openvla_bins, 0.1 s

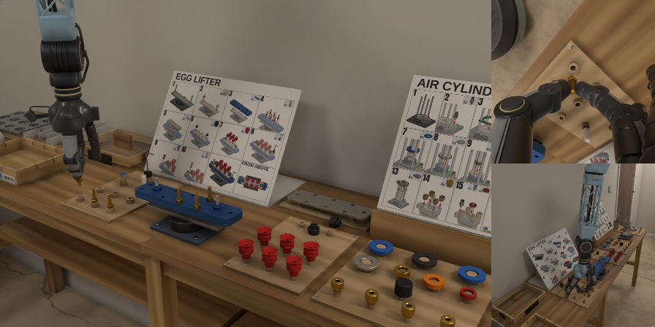R -408 11 1368, 1 93 37, -8 -37 93, 3, tips 0 -15 175, 30 100 175, 0 12 178, -30 97 176. Base. Camera 1381, -1 -93 -36

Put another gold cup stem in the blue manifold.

133 120 122 128 128 128 0 128 128 128 128 128 128 128 128 128 128 128 128 128 128 128
